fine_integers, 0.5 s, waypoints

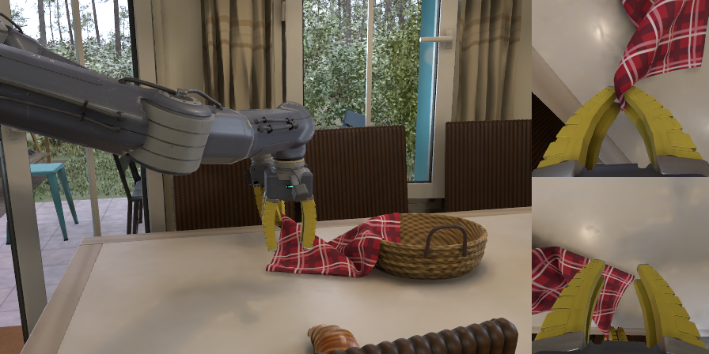R 665 58 850, 0 0 -100, -100 4 0, 51. L 668 296 817, 12 -21 -97, -38 -91 15, 0. Camera 503 -939 1225, 11 97 -22, 99 -12 -2
66507,5841,84995,21798,-22592,10,5090,66841,29572,81661,28952,-5594,2378,41

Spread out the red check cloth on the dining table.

65963,8673,83017,27081,-15868,20,5409,66840,29564,81663,28953,-5590,2379,0
